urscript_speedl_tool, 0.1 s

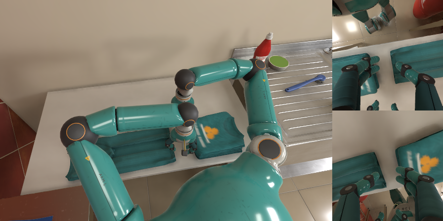R 67 695 481, 0 100 0, 100 0 -5, 36, tips 0 -27 145, 12 26 147, -12 26 147. L 60 698 336, -1 100 0, -100 -1 4, 36, tips 0 27 146, 12 -26 147, -12 -26 147. Base. Camera 842, 0 80 60, 100 0 0

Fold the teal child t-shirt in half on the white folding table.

speedl(in_tool([0.000, 0.000, 0.000, 0.00, 0.00, 0.00]), a=5) # right
rq_move(182) # right
set_thumb([0.000, 0.000, 0.000]) # right
set_index([0.000, 0.000, 0.000]) # right
set_middle([0.000, 0.000, 0.000]) # right
speedl(in_tool([0.000, 0.000, 0.000, 0.00, 0.00, 0.00]), a=5) # left
rq_move(183) # left
set_thumb([0.000, 0.000, 0.000]) # left
set_index([0.000, 0.000, 0.000]) # left
set_middle([0.000, 0.000, 0.000]) # left
set_base([0.051, -0.112, 0.47])
